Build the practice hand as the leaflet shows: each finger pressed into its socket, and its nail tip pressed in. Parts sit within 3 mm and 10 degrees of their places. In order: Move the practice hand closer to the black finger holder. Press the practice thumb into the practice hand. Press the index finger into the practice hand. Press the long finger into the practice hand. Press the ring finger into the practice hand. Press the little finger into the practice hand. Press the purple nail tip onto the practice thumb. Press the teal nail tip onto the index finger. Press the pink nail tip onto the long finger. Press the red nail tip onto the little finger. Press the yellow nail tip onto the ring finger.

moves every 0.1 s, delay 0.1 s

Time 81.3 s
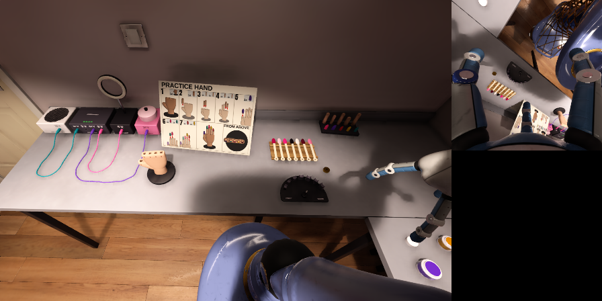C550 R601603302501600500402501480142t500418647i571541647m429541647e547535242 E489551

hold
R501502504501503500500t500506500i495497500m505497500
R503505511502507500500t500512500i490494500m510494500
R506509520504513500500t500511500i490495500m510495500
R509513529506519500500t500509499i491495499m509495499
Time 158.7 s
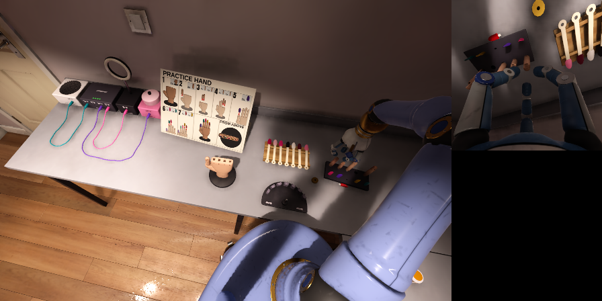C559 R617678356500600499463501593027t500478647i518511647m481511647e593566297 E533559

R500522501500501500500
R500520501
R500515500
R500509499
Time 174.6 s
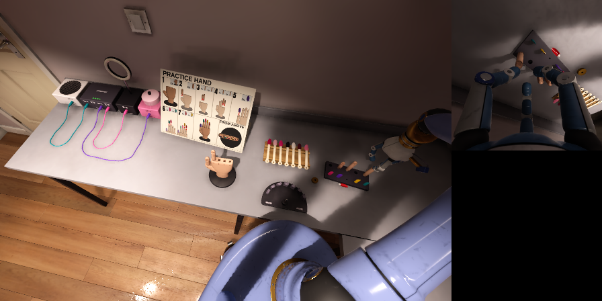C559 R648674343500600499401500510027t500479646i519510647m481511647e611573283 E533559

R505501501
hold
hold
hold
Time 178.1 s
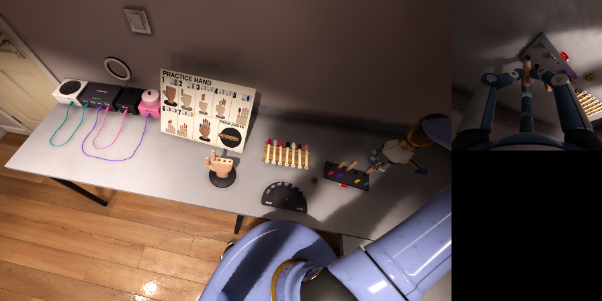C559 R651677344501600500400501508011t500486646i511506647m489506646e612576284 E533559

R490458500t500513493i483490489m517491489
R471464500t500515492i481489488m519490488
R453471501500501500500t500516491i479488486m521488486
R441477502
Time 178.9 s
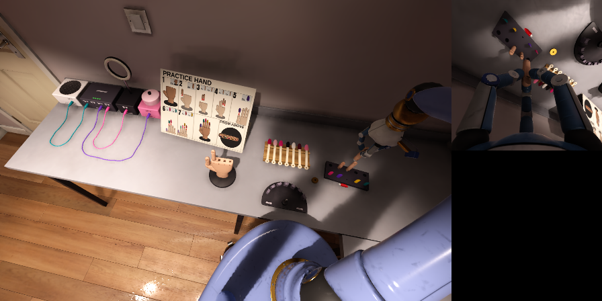C559 R619651344502600501401502510010t500486646i511506646m489506646e593549277 E533559

R435483499500501501500
R435483500
R436483501
R436481501499501501500
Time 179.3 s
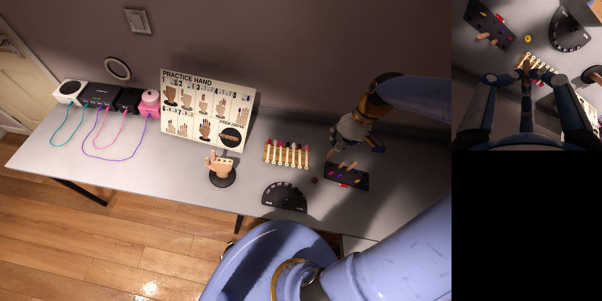C559 R590643344502600501401502511010t500486646i511506646m489506646e579540273 E533559

R436481501
R436481501500501501500
R434482501
R434482502
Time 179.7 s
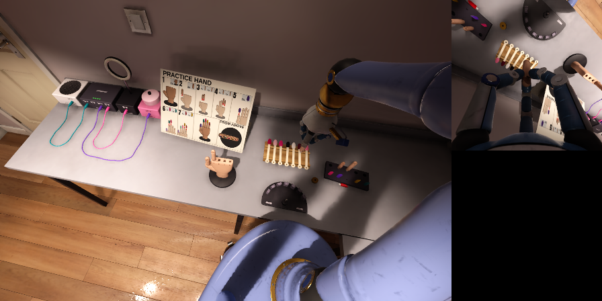C559 R562635344502600501401502513010t500486646i511506646m489506646e566535271 E533559

R434483503500501501500
R437485502
R436489500
R435494499
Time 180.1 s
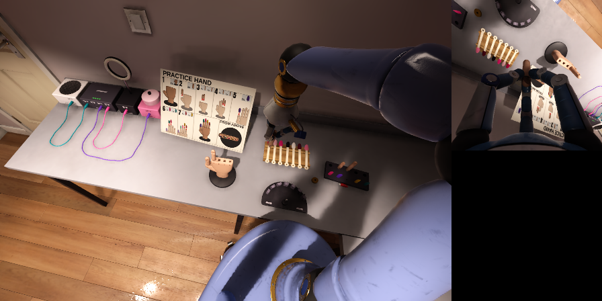C559 R534627344502600501401502514010t500487646i511506646m489506646e558534272 E533559

R437501499500501500500
R442507500i479489486m521489486
R452510501
R464511501
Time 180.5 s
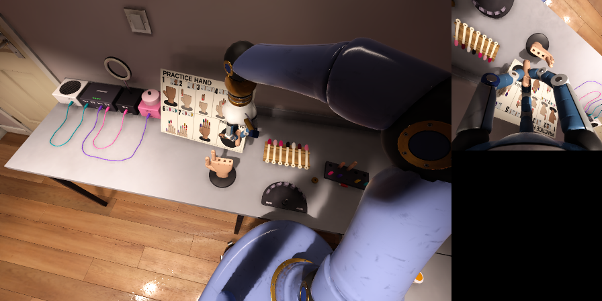C559 R506627343502600501401502515009t500487646i511506646m489506646e550537281 E533559

R476510500
R486506500t500513494i481491489m518490489
R493503500t500511494i483492490m516491490
R497501500t500510495i484493491m515492491
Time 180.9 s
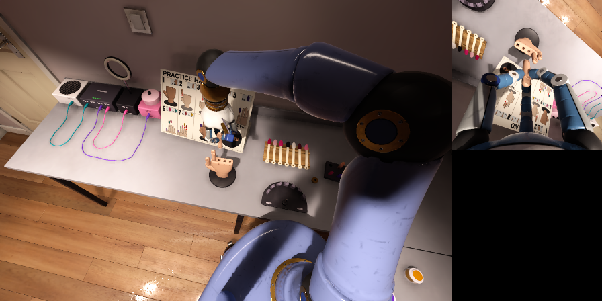C559 R494631343502600501401502515010t500487646i511506646m489506646e545541286 E533559

hold
R500499500500501501500
hold
R501500500
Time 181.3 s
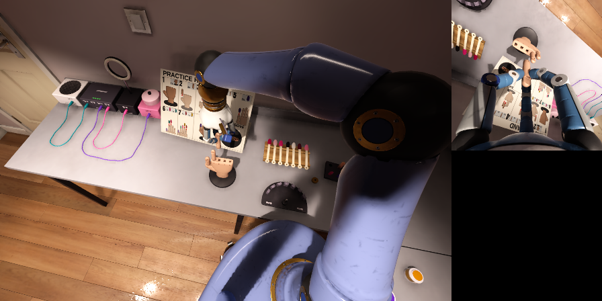C559 R493632344501600501401501516010t500486646i511507646m489506646e545541287 E533559

hold
hold
R501507499501496500500
R501516499501493501500
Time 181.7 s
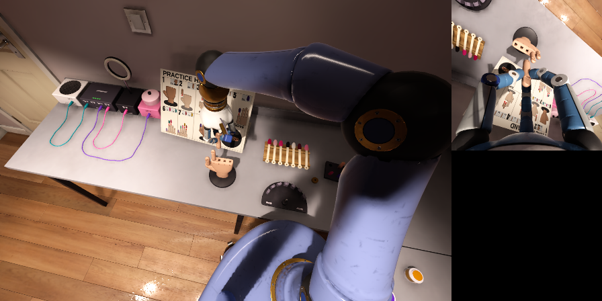C559 R494632344501600501401501515010t500486646i511507646m489506646e545541287 E533559

R500524500501495501500
R500529501
R500529501t500512494i483491490m518491489
R500527500t500514493i481490488m520490488e500510513
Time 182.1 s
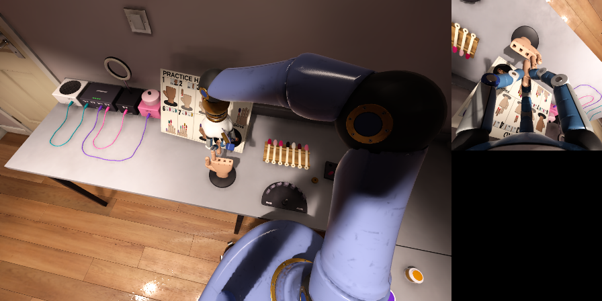C559 R494644344500600502400500509010t500486646i511507646m489506646e545543290 E533559

R500520500t500516492i479489486m522489486
R500512500t500513493i482491489m519491488
R500505499t500511494i484492490m517491489
R500501500t500510495i484493491m516492491
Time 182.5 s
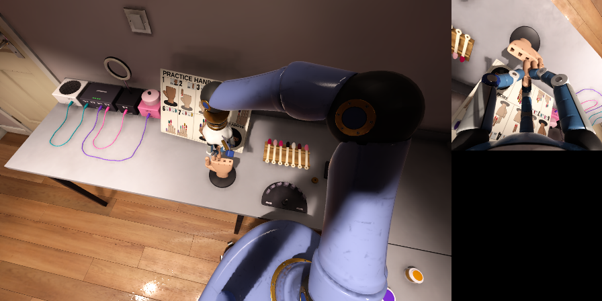C559 R493651344500600502400500509010t500487646i511506646m489506646e545547294 E533559

hold
R500500500
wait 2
R501500499
R501501497
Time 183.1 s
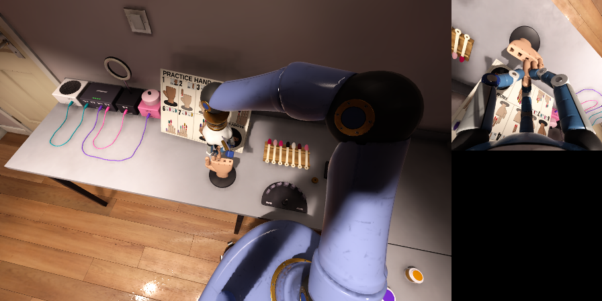C559 R493652344500600502400500509010t500487646i511507646m489506647e545547294 E533559

hold
hold
hold
hold
hold
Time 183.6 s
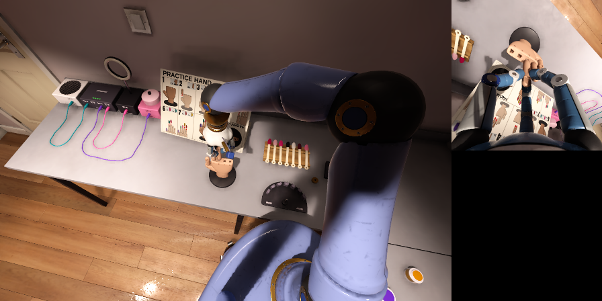C559 R494652343500600502400500509010t500487646i511507646m489506647e545547294 E533559

R500500500501499501500
R500501501
R500502501
R500503500
R500503499
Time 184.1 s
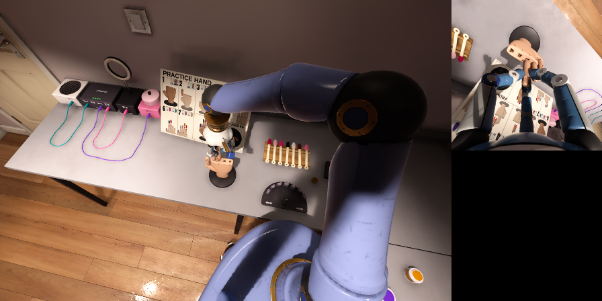C559 R494652344499600503400499508010t500487646i511507646m489506647e545547294 E533559

R501503499
hold
Rm518492489
Rt500512493i482491489m520490487
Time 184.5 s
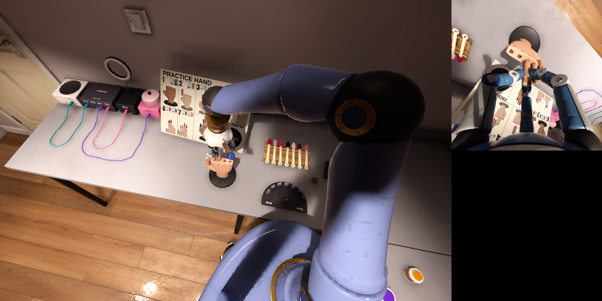C559 R494653343499600503400499508010t500487646i511507646m489506647e545547294 E533559

Rt500514492i480490487m522489485
Rt500515492i479489486
Rm522489485
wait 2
R500502500
R500504500
R500505500
R499505500
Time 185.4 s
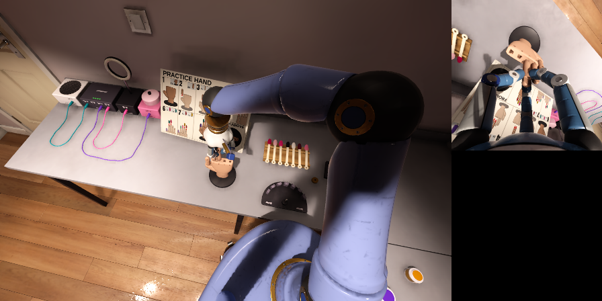C559 R494654343499600503400499508009t500487645i511507646m489506646e545547295 E533559

R500505500
R500506500
R501507500
R501508500
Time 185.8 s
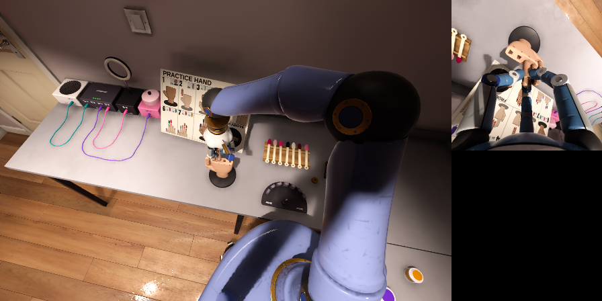C559 R493655343499600503400499508009t500487645i511506646m489506646e544548295 E533559

R500507500
hold
hold
R500502499
R500499499
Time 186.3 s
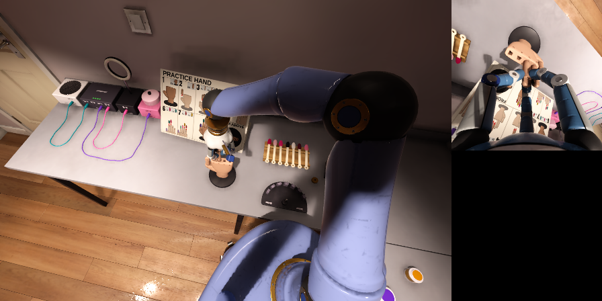C559 R493656343499600504400499508009t500487645i511506646m489506646e544548296 E533559

R500498500
R500497500
Rt500509496i484494492m517493491
R500497499t500511494i482493490m519492489
Rt500513493i480491488m521491487
Rt500515492i479490486m523489484
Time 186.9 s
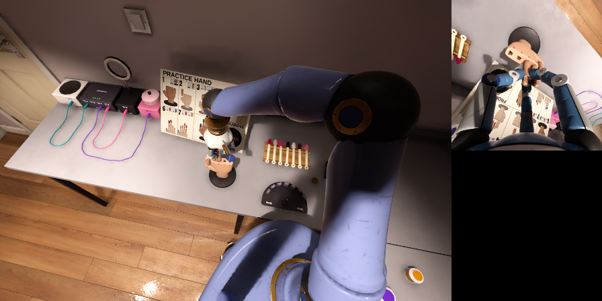C559 R494655343499600503400499508010t500487646i510507647m489506646e544547295 E533559

hold
hold
R500499499
hold
hold
R500499500
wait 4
Rt500510495i484493491m517492490
Rt500503499i495498498m505498498
R500498500t500499500i501500500m499500500
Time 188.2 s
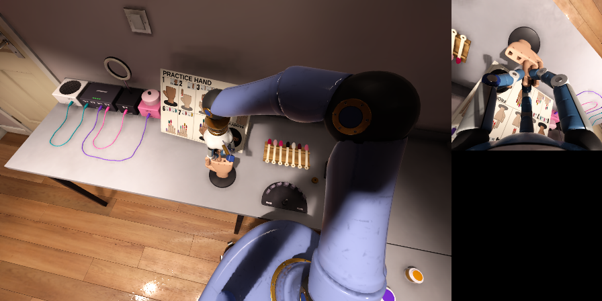C559 R494655343499600503400499508010t500487646i511507647m489506646e544547295 E533559

Rt500499500i501501500m499501500
Rt500498499i501501499m499501499
R500499500t500498499i501501499m499501499
Rt500494500i506504500m495503500
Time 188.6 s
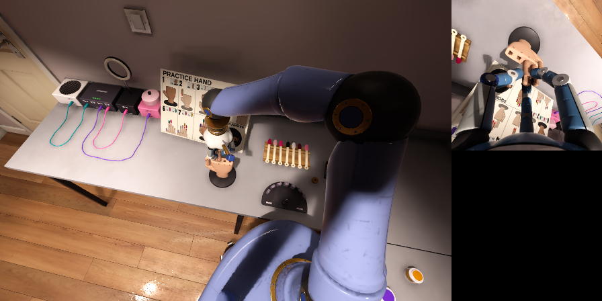C559 R494655343499600503400499508015t500484646i513508647m486507646e544547295 E533559

Rt500491501i509505500m492505500
Ri508504500
Ri504502500
Ri502500500
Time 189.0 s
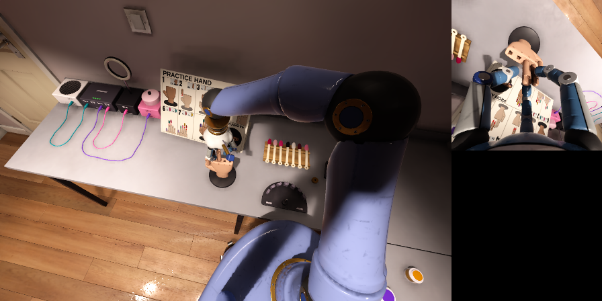C559 R493655343499600503400499508032t500476647i521513647m479512646e544547295 E533559

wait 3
R500499500
hold
hold
R501498500
R501489499
R503478499
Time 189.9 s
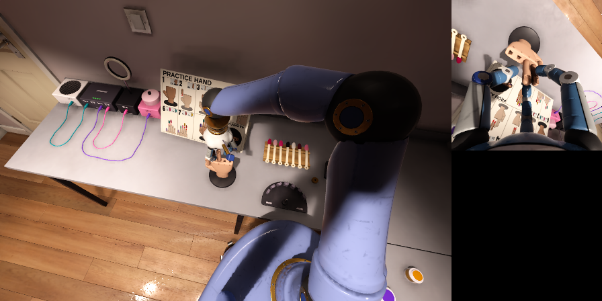C559 R494654343499600503400499508034t500475647i522512647m478512646e545547295 E533559

R516467500
R531463501500501500500
R548469502499503500500
R560479503499503499500t500503500i497499500m502499500
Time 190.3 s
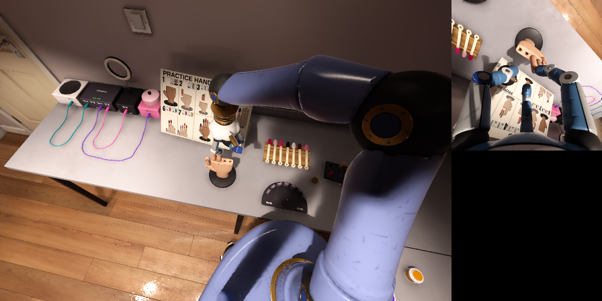C559 R501642343499600504400499509034t500475647i522512647m478512646e549541287 E533559

R566495503499503499500t500503499i496498499m503498499
R567508502499504500500t500512495i485492493m514492493
R564516503499504500500t500501500i499499500m501500500
R562520503499503499500t500506498i492495496m508496497
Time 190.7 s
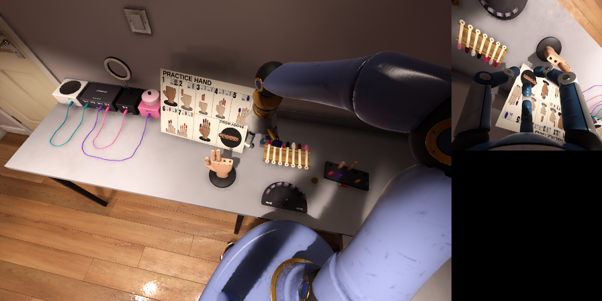C559 R528638345499600503401498514022t500481645i516509645m483510644e559537278 E533559

R561522503499503499500t500495503i506503504m495503504
R562523502499503499500i505503503
R563524501500503499500
R563524501500504499500
